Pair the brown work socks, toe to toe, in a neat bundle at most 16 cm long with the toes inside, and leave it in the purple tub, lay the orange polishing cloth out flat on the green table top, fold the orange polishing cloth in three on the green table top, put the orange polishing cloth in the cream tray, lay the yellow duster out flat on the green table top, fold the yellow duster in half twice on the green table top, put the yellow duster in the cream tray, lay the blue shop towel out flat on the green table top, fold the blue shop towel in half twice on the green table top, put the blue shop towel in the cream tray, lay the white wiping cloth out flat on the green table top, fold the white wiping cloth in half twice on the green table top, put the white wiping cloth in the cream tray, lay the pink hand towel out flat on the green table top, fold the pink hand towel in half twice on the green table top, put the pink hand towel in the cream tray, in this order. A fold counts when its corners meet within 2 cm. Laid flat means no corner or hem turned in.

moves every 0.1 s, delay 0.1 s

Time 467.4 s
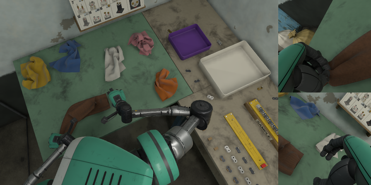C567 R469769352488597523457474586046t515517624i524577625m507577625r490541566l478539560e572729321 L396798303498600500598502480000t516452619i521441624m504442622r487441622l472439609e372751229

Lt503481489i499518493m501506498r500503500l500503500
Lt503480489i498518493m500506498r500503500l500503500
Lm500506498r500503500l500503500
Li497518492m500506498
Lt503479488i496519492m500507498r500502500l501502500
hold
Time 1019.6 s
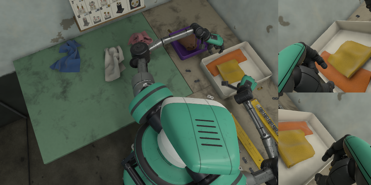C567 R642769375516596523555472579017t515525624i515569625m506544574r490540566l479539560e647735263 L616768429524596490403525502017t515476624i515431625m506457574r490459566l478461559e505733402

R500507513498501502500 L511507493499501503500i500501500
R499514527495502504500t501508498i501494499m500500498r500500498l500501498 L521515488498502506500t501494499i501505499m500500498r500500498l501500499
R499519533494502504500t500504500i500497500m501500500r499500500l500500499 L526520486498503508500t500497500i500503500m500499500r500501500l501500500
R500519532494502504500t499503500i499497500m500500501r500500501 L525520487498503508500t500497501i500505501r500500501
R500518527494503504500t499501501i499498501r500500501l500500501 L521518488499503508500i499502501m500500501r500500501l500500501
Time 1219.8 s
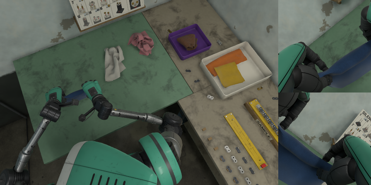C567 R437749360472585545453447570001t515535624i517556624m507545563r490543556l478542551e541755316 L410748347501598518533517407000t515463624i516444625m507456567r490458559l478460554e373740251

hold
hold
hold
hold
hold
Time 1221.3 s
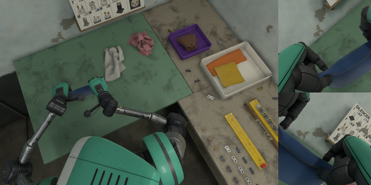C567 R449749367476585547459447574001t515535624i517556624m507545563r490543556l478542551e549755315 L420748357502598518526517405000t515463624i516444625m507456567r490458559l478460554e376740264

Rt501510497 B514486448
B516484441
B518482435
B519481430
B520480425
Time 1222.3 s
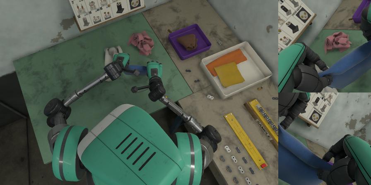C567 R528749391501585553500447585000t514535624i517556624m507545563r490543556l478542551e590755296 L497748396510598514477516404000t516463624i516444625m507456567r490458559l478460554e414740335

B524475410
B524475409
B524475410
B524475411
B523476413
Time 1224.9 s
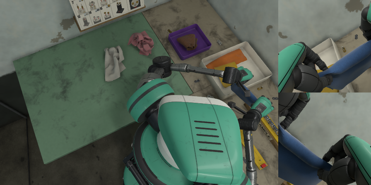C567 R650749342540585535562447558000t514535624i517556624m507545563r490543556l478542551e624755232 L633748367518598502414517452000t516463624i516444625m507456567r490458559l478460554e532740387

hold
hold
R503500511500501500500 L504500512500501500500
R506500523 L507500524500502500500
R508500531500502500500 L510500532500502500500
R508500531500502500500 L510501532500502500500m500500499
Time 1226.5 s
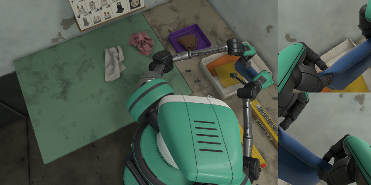C567 R660749378542585531567447552000t513535624i517556624m507545563r490543556l478542551e622749270 L645749405518598500410517460000t517462624i517444626m507456565r490458557l478459552e534732391

R508500529500502499500 L509499531501502499500m500499499
R508500530500502499500 L509500530501502499500i501512496
R508500530501502500500e499478526 L510499530500502499500
R508499530501502500500e502472526 L510500530500502500500m500500499r500499499
R509499529501502500500e500469526 L510500531
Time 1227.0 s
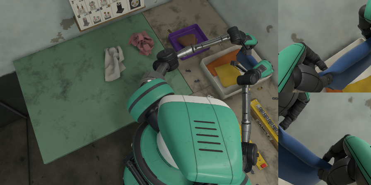C567 R664750393544585530568447550000t513535624i517556624m507545563r490543556l478542551e620739284 L650749420518598500409517463000t517462624i516444626m507455563r490457557l478458551e541727390

R509500529500502500500e495467528 L510500531501502500500
R509500529500502500500e490465530 L510499531501502499500
R508499527500502500500 L509500528500502499500
R505498517 L505499518
R502499506501501500500 L502499508
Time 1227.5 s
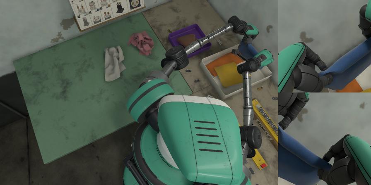C567 R668750407545585528570448548000t513535624i517556624m507545563r490543556l478542551e614723298 L655749435518598499407517467000t517462624i516444626m507455563r490457556l478458551e551719388

hold
Lt499492498i501508497
L499499499501500500500t499495498i501505498m500501501r500501501l501501500
R500500500 L499500500m500501503r500501502l501501501
Lt499494498l501501502
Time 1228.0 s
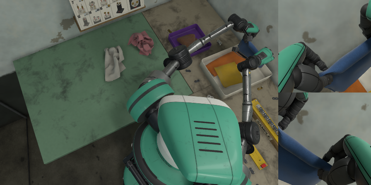C567 R669750408545585528570447547000t513535624i517556624m507545563r490543556l478542551e614723298 L655749436519598500407518467000t517462624i516444626m507455563r490457557l478458551e551719388

Lm499500502r500501502
L500500500
R500505500e499508501 L500506500m500500501e502509499
R500515501e497523502 L500515501e504522498
R500526501e495537502 L500526500l500500501e505535498
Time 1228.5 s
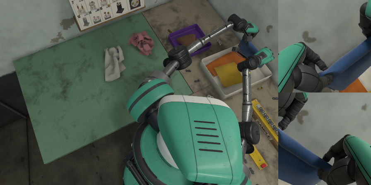C567 R668751408545585528570447547000t513535624i517556624m507545563r490543556l478542551e613726299 L655750436519598500407518467000t517462624i516444626m506456566r490458559l479459553e552722387

R500528501e495541502 L501528501m500500501e505538498
R500525500500500500500e494539502 L501526500e504536499
R500519499e494537502 L500518500e504532500
R499509499e494532503 L499508499e504528501
R499500499 L499500499
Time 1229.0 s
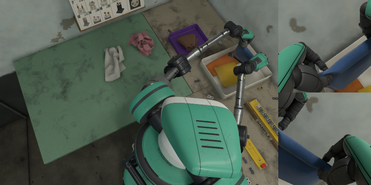C567 R668764408544585528571448548000t514535624i517556624m507545563r490543556l478542551e611745300 L655763436519598499407517467000t517462624i516444626m507456567r490458559l478459554e554740387

R500497499500500499500
hold
R499501499
hold
hold
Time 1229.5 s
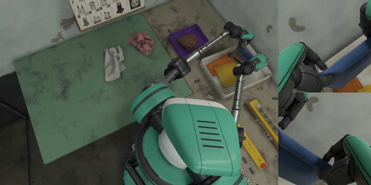C567 R668763408545585528570447548000t514535624i517556624m507545563r490543556l478542551e610747300 L655763436519598500407518467000t517462624i516444626m507456567r490458559l478459554e554741387

hold
hold
L499499500
hold
hold
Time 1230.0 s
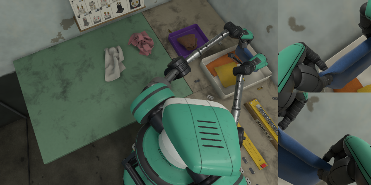C567 R668763408545585528570447548000t514535624i517556624m507545563r490543556l478542551e610747300 L655763436519598500407517467000t517462624i516444626m507456567r490458559l478459554e554741387

hold
hold
hold
hold
hold
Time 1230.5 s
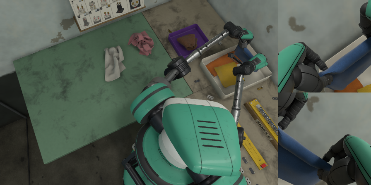C567 R668763408545585528570447548000t514535624i517556624m507545563r490543556l478542551e610747300 L655763436519598500407517467000t517462624i516444626m507456567r490458559l478459554e554741387

hold
hold
hold
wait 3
R503503501 L503502501
R506506503 L507505503
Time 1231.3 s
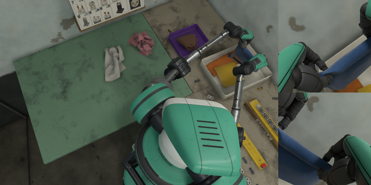C567 R669764408545585528570447548000t514535624i517556624m507545563r490543556l478542551e610746300 L655763436519598500407517467000t517462624i516444626m507456567r490458559l478459554e554741387

R507508504 L508507503
R506508504 L507508503
R504507502e504492502 L505508502
R503507501 L504507501
R502508500 L502507500
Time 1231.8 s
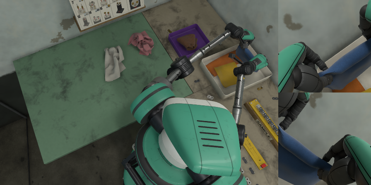C567 R672768410545585528570447548000t514535624i517556624m507545563r490543556l478542551e611742302 L658767438519598499407517467000t517462624i516444626m507456567r490458559l478459554e558738385

R500509501e502498501 L501508500
R499509501 L499509500
R500510500 L499510500
R499509500e501498500 L499509500
R499509499 L499509500
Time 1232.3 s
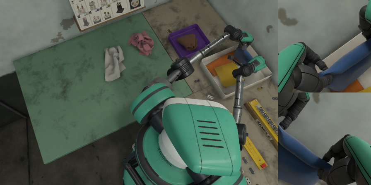C567 R671773410545585528570447548000t514535624i517556624m507545563r490543556l478542551e612742302 L658772438519598499407517467000t517462624i516444626m507456567r490458559l478459554e558739385

R499507498 L498508499
R497509497 L497508498
R495508497e504506495 L494508497
R492508496 L492509496
R490508495 L490509495
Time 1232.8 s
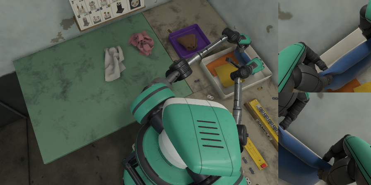C567 R670777409545585528570447548000t514535624i517556624m507545563r490543556l478542551e613744300 L656776437519598500407518467000t517462624i516444626m507456567r490458559l478459554e555744385

R489508495e504510492 L490508495499500500500
R490508494 L490508495
R490509495e505506493 L490508495
R490509495 L489509495
R490508495e504505494 L489508494
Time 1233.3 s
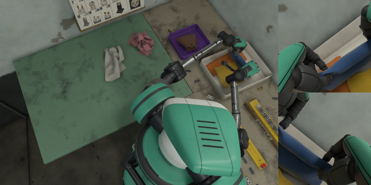C567 R664781407545585528570447548000t514535624i517556624m507545563r490543556l478542551e615748296 L651780434519598499407517467000t517462624i516444626m507456567r490458559l478459554e549750385

R490509494 L489509494
R490508494e505506493 L489508494
R490508494 L490508494
R491507495e505503495 L491508495
R491507496500500501500 L491508496
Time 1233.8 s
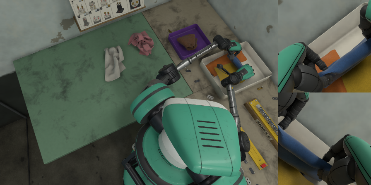C567 R659786404545585528570447548000t514535624i517556624m507545563r490543556l478542551e617752293 L646785431519598499407517467000t517462624i516444626m507456567r490458559l478459554e542756384

R492507496499500502500e504500496 L492508496500500501500
R492508496 L492506496499501502500
R492506496499499502500e504500497 L493507496
R492506496499499502500 L493506497
R493505496e505499497 L493506496500500501500
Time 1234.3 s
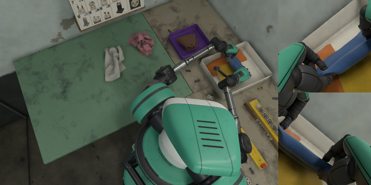C567 R655789402542586528571449549000t514535624i517556624m507545563r490543556l478542551e618752291 L642789430517599498407515467000t517462624i516444626m507456567r490458559l478459554e539759384

R494507496498500501500 L493506496500501502500
R494506497498499502500e505498498 L494506497
R494505498 L495505498
R495505497e505498498 L494505497
R495505497 L495504497
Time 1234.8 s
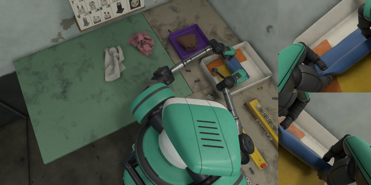C567 R652793400540588526572452550000t514535624i517556624m507545563r490543556l478542551e620752290 L639792428515599498406514468000t517462624i516444626m507456567r490458559l478459554e536761384

R496504497e503497499 L495505498
R496504498 L496505498
R496504498e503496501 L496504498
R497503499
hold
